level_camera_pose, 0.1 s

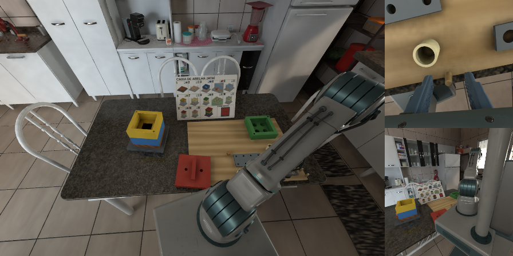R 408 797 309, 0 100 0, 100 0 -7, 44. Base. Camera 838, 0 77 64, 100 0 0
R602699327500600500600500493044 B500500500

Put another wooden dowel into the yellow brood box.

R602699327500600500600500492004
